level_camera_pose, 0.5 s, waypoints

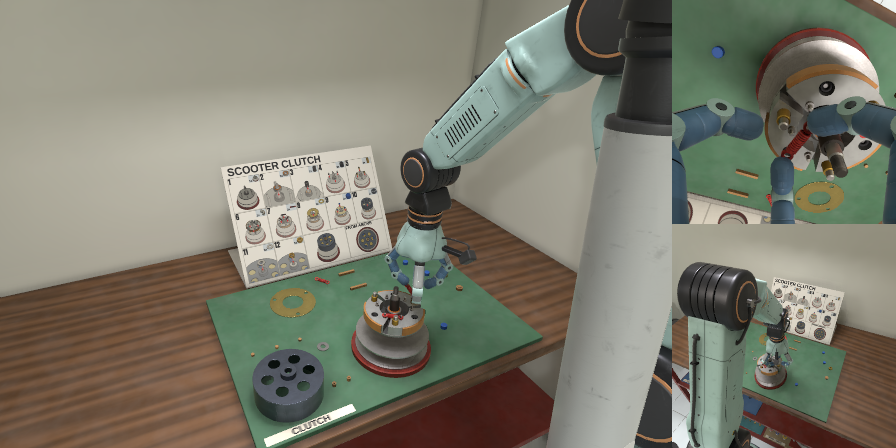R 161 511 677, 1 100 0, -95 1 -32, 36, tips 0 -24 131, 24 12 132, -23 12 131. Base. Camera 654, 1 48 88, 100 -1 0
R540628419501600500405501468036t500500500i500500500m500500500 B500500500

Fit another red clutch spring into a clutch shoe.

R540631418500600500405500468021i496499499m503500499
